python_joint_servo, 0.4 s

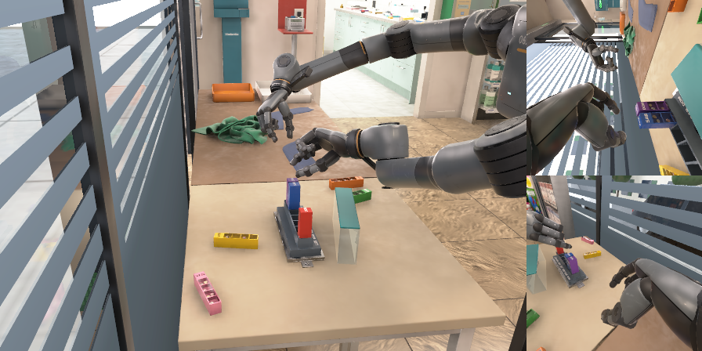R joints 52 70 -73 56 -31 62 125, 605 -338 152, -27 39 -88, 82 57 1, 28, tips 17 16 123, 26 76 125, 6 44 75, -13 40 67. L joints 63 37 -93 101 -25 -48 52, 581 -97 161, 83 5 -55, -23 93 -27, 20, tips 17 -21 123, 26 -72 125, 6 -44 75, -13 -40 66. Torso joints 697. Base. Camera 693 850 552, -3 -91 -40, -100 3 1
right.servo_j([0.913, 1.228, -1.282, 0.972, -0.542, 1.083, 2.183])
right.gripper.move(0.028)
right.move_thumb(0.017, 0.016, 0.123)
right.move_index(0.026, 0.076, 0.125)
right.move_middle(0.006, 0.044, 0.075)
right.move_ring(-0.013, 0.040, 0.067)
left.servo_j([1.095, 0.641, -1.627, 1.766, -0.439, -0.835, 0.916])
left.gripper.move(0.020)
left.move_thumb(0.017, -0.021, 0.123)
left.move_index(0.026, -0.072, 0.125)
left.move_middle(0.006, -0.044, 0.075)
left.move_ring(-0.013, -0.040, 0.066)
torso.move(0.697)
base.move(0.000, 0.000, 0.000)

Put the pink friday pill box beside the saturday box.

right.servo_j([0.908, 1.222, -1.282, 0.966, -0.540, 1.081, 2.177])
right.move_thumb(0.017, 0.015, 0.123)
right.move_ring(-0.013, 0.040, 0.066)
left.servo_j([1.067, 0.782, -1.554, 1.924, -0.270, -0.851, 0.975])
left.gripper.move(0.027)
left.move_thumb(0.017, -0.016, 0.123)
left.move_index(0.027, -0.077, 0.125)
torso.move(0.700)
